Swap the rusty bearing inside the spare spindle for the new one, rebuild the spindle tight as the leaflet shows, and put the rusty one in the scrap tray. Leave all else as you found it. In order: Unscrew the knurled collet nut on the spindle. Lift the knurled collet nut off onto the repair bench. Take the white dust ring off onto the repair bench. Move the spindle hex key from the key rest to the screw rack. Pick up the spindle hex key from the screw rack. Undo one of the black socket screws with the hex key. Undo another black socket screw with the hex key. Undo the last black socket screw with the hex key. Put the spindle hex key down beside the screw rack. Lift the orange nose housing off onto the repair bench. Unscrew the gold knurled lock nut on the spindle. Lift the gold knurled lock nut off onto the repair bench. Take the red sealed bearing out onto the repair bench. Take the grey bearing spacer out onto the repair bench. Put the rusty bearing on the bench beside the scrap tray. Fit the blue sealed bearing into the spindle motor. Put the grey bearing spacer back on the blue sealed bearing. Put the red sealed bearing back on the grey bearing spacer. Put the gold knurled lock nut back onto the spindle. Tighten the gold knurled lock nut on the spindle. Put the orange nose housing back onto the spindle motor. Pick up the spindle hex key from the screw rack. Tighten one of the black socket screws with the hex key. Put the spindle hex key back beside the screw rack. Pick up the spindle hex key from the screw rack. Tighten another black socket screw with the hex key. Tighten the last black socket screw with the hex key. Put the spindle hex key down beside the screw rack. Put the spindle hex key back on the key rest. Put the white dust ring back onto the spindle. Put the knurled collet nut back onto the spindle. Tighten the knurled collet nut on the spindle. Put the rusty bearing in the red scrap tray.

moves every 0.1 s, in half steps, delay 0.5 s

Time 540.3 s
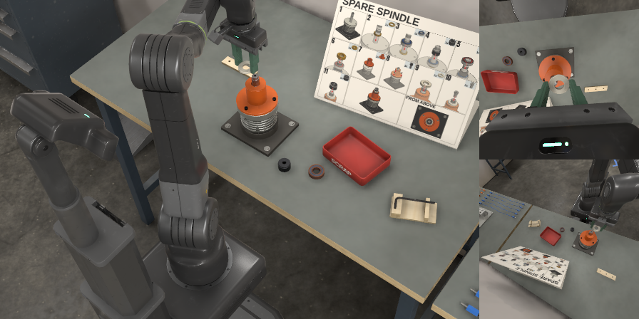C551 R483779545499600500424500565040e449695462

hold
hold
R500508500
R500516500
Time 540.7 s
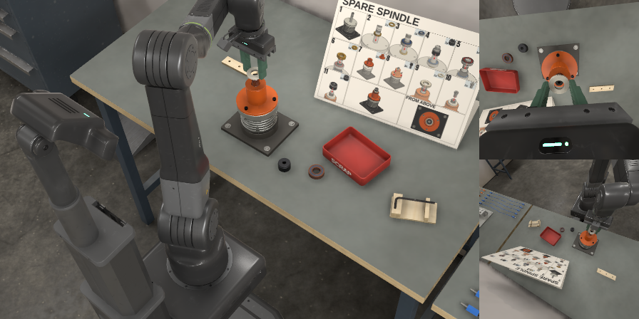C551 R487784545500600500424500565040e450695465

R499516498
R499512498
hold
R500504497
R500500497
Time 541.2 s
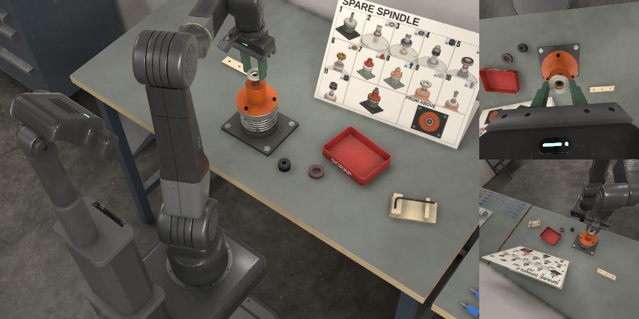C551 R487785545500600500424500565040e450695465

hold
hold
hold
R502512499
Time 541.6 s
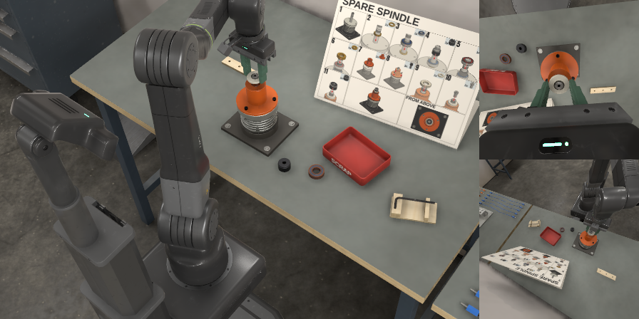C551 R487788545500600500424500565040e451695466

R502524499
R500524497
R500514497
R499506498
hold
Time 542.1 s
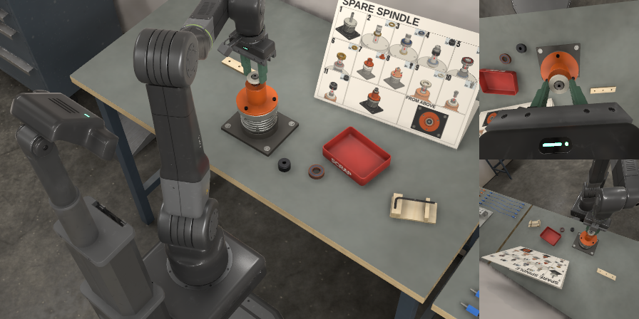C551 R487788545500600500424500565040e451695466

hold
R500502497500500500514
hold
hold
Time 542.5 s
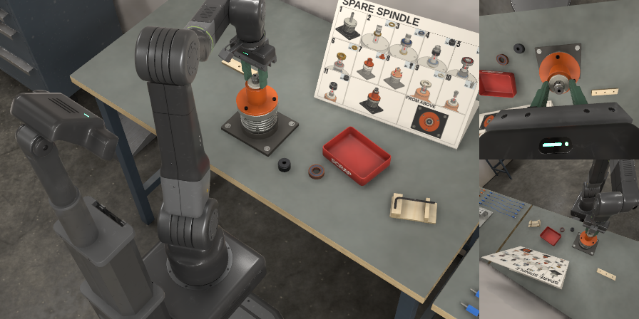C551 R487792545500600500424500565040e451696468

hold
R500498500
hold
R500484500
R500458497
R502440490
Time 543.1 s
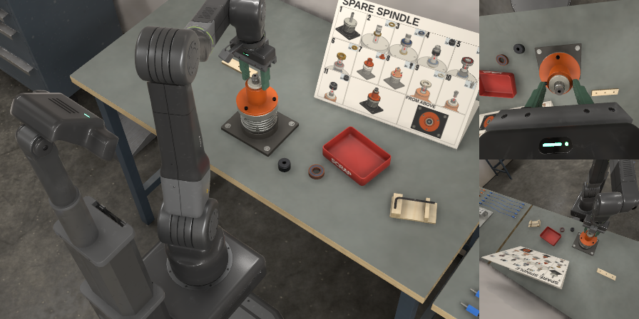C551 R487793544500600500424500565054e451696468

R508440478
R516460457
R528486434
R537518417
R538546408
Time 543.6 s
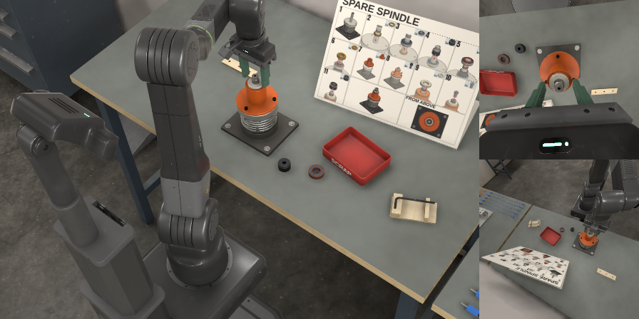C551 R487789545500600500424500565054e451695467

R536568412
R532584420500500500500
R528596434
R523606447
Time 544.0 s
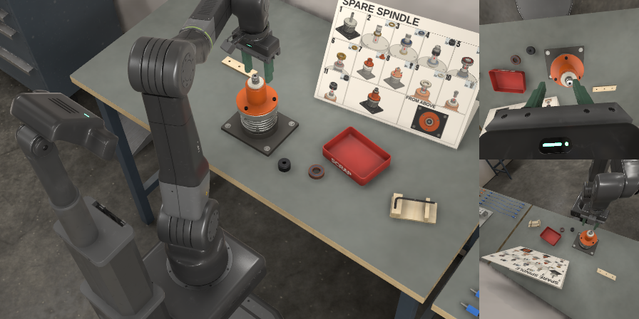C551 R490780536500600500424500565054e449694458

R515608461
R509606474
R506590485
R502568493
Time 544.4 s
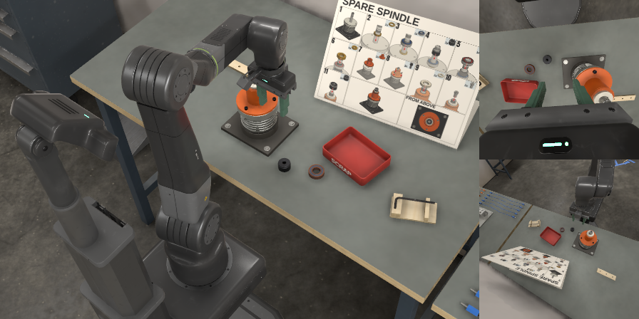C551 R498794518500600501424499565054e448694452

R499540498
R500516500
R499502498
hold
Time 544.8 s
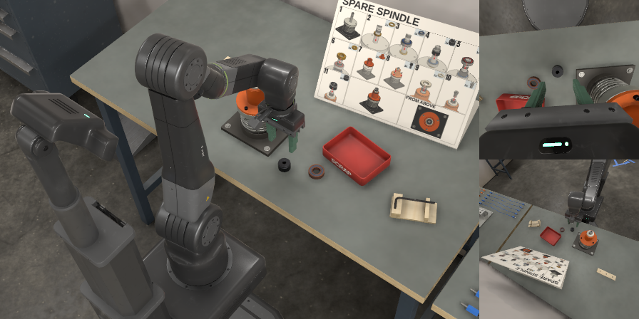C551 R502817509500600500424500565054e455695461

hold
hold
R500520500500500500496
R500540500
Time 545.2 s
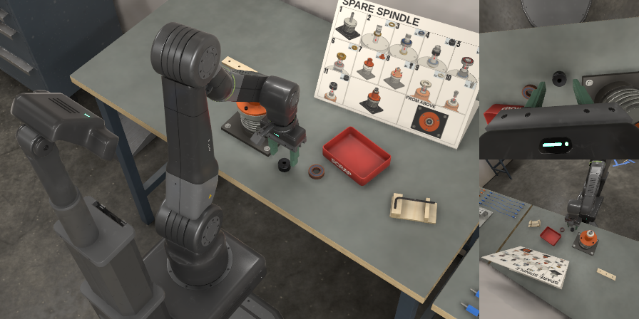C551 R502827508500600500424500565054e459697469

R500542500
R500532500
R500516500
hold
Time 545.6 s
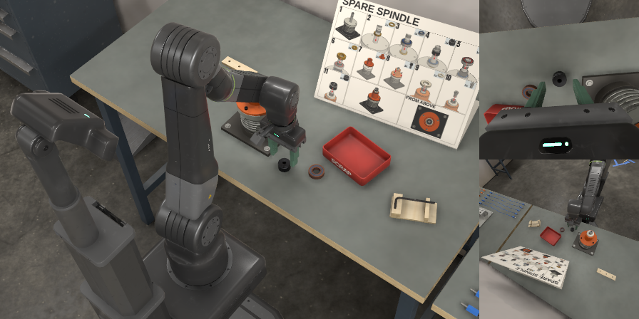C551 R502827508500600500424500565054e459696469

R499500498
hold
hold
hold
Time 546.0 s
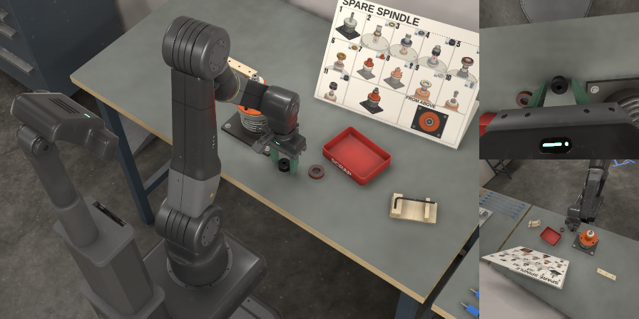C551 R502836508500600500424500565050e463699476

R500498500500498500460
R500498500500498500460
R499498498500500500460
R499500498500500500462
hold
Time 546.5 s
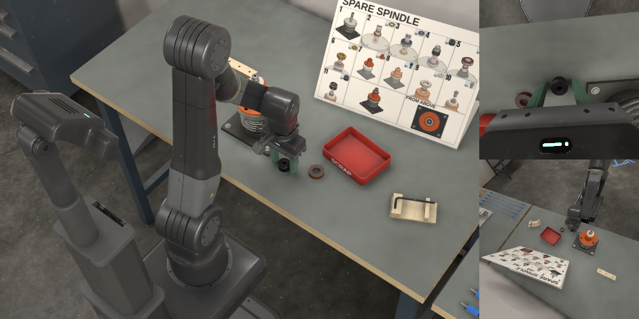C551 R502836508500600500424500565050e464699476

hold
hold
hold
R500484500500494500500
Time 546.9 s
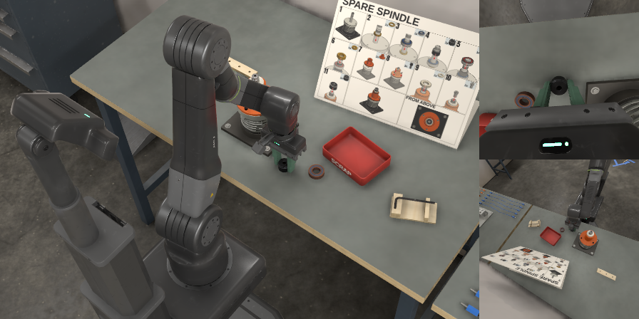C551 R502836508500600500423500564033e464699476

R500458500500482500500
R497434503500458500500
R495418507500428500500
R495414512500408500500
R493420516500402500500
R490428519498402501500
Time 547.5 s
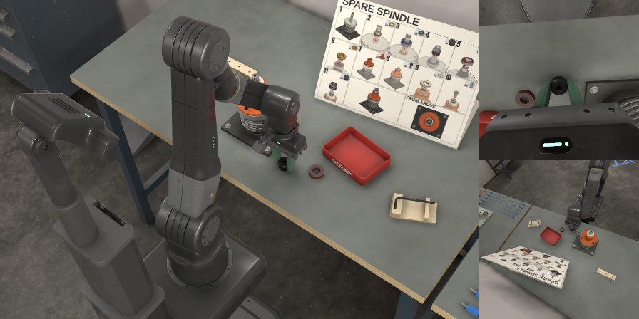C551 R502833509500600500421500561033e463699475

R490434522498402501500
R489438525500402500500
R488442529500402500500
R486444530500402500500
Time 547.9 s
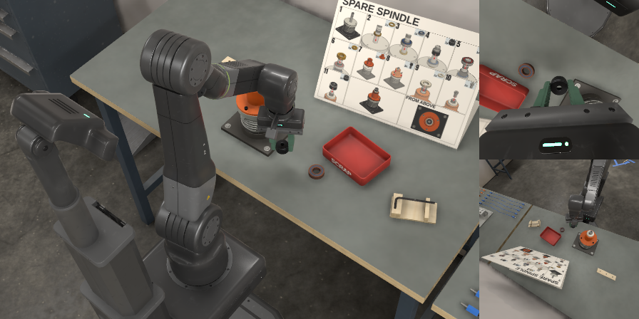C551 R501818510500600500402500519033e455695463

R486446533500402500500
R486446536500402500500
R484448537500402500500
R482452541501402502500
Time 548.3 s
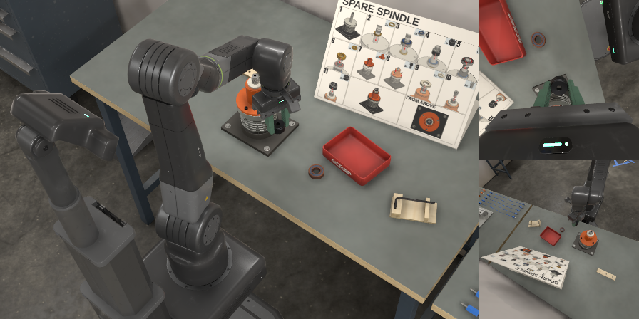C551 R499802516500600500419500441033e450694456

R479454546501402502500
R477456553500404500500
R474458559500404500500
R474472559500412500500
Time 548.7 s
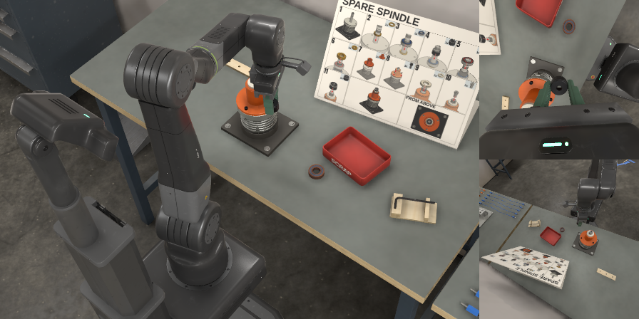C551 R496791523501600499479500402033e449694453

R476494555500426500500
R482514541501446502500
R491530521501464502500
R497530505500480500500
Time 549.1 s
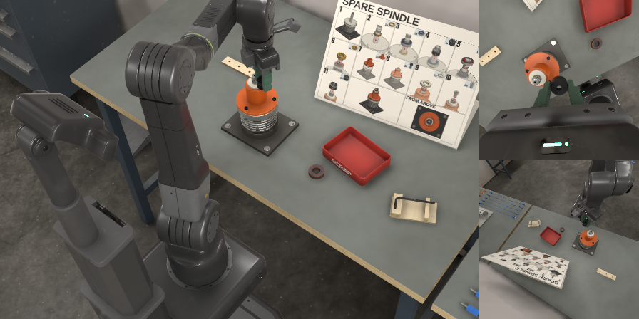C551 R491781534501600500550499413033e449694456

hold
R500502497
hold
hold
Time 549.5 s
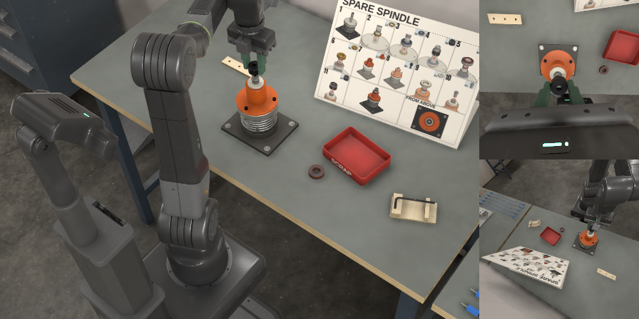C551 R487780544501600500583499445033e450695463

R500506497
R500514497
R502516499
R500512500
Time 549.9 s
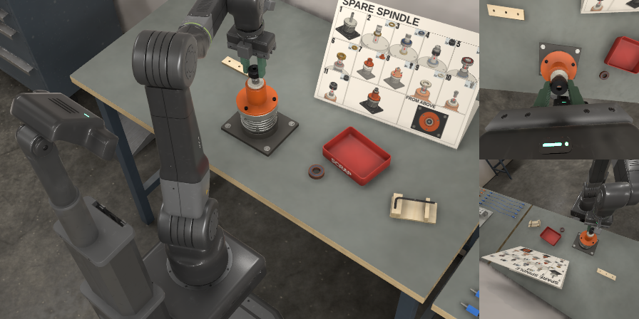C551 R486784544501600500588499452033e450695465

R499506498
hold
hold
hold
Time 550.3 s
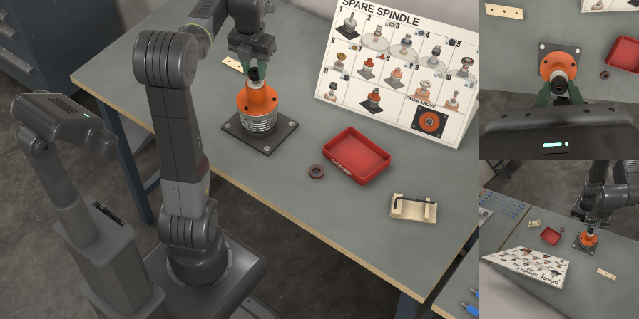C551 R486786544501600500588499452033e450695465

R502502499
R502504499
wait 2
R500504497500548500500
R500504497500598500500
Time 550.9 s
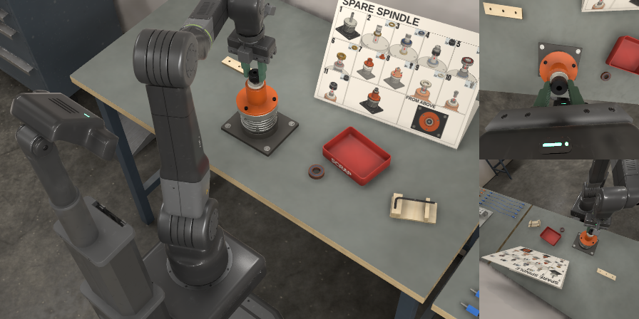C551 R486787544501600500588499452033e451695466

R500504497500618500500
R500504497500620500500
R500504497500622500500
R502504496500622500500
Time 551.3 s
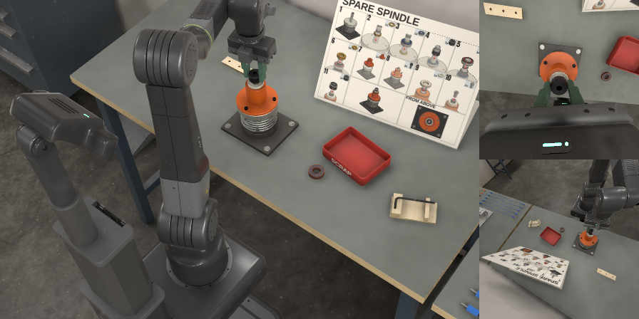C551 R486788544500600500588500452033e451695466

R502504496500620500500
R502504496500620500500
R502504496500620500500
R500504494500622500500
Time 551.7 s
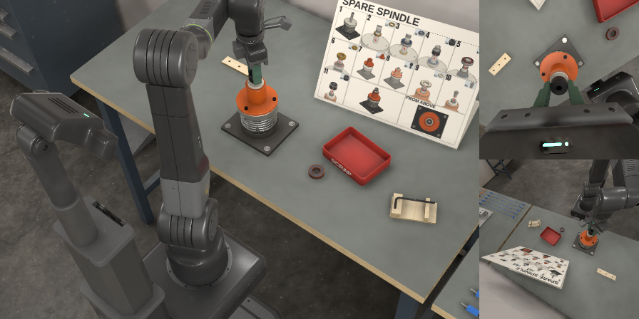C551 R486788545500600500518500402033e451695466

R500504494500622500500
R500504494500620500500
R500504494500620500500
R500504494498620501500
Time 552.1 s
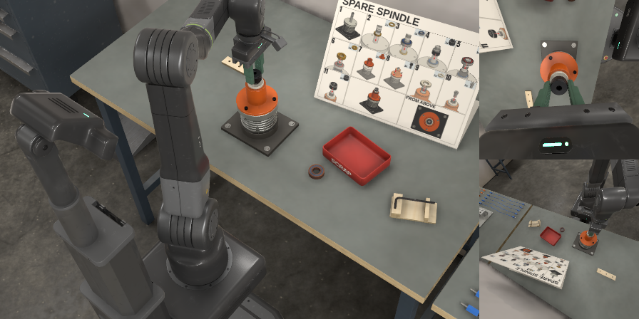C551 R486788545500600500435500424033e451695466

R499504496498620501500
R499504496498622501500
R499504496498622501500
R499504496498620501500
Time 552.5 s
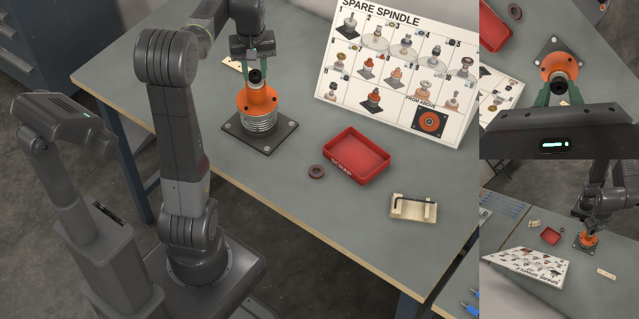C551 R486788545500600500400500492033e451695466

R499504496500620500500
R499504496500620500500
R497504497500622500500
R497504497500622500500
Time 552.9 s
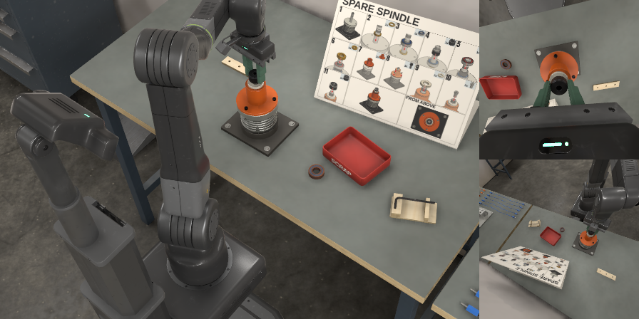C551 R487788545500600500439500579033e451695466

R497504497501620502500
R497504497501620502500
R499504498500620500500
R499502498500612500500
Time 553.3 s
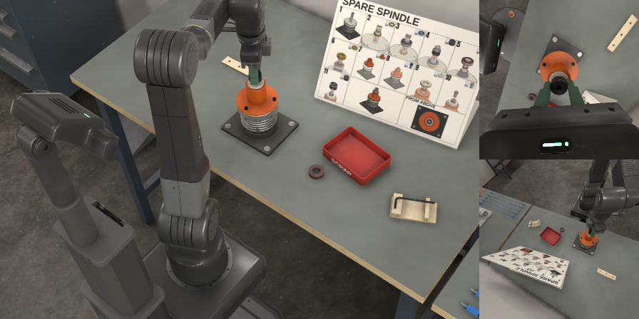C551 R487788545500600500523500597033e451695466

R499502498500572500500
R499502498500528500500
hold
hold
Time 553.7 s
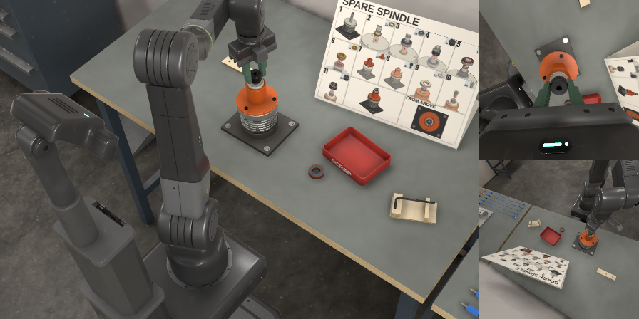C551 R487788544500600500584500554033e451695466

R499498498
hold
hold
hold
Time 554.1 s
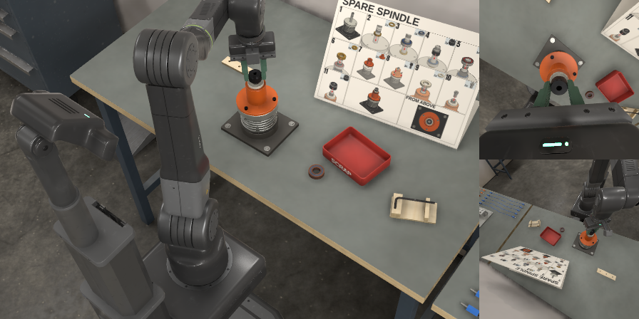C551 R486788544500600500600500503033e451695466

R500500500500500500514
R500500500500500500508
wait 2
R500498497
hold
R500500497500496500500
R499502498500460500500
